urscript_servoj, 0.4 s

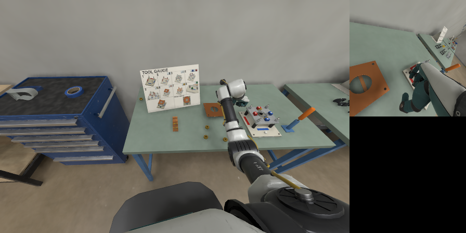R joints 35 25 73 -12 -90 58, 533 -516 968, 0 0 -100, 33 -94 0, 27, tips 16 18 107, 16 76 108, 6 43 74, -10 40 66, -21 39 59. Torso joints 402. Base. Head -12 48. Camera 74 -21 1502, 65 -14 -75, -21 -98 0
servoj([0.6134, 0.4293, 1.2692, -0.2009, -1.5651, 1.0076])
rq_move(183)
set_thumb([0.016, 0.018, 0.107])
set_index([0.016, 0.076, 0.108])
set_middle([0.006, 0.043, 0.074])
set_ring([-0.010, 0.040, 0.066])
set_little([-0.021, 0.039, 0.059])
set_torso([0.402])
set_base([0.000, 0.000, 0.0000])
set_head([-0.2098, 0.8382])

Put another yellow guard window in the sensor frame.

servoj([0.5022, 0.4071, 1.4727, -0.0967, -1.5252, 0.7820])
set_thumb([0.016, 0.017, 0.107])
set_ring([-0.010, 0.040, 0.065])
set_base([0.000, 0.000, -0.0001])
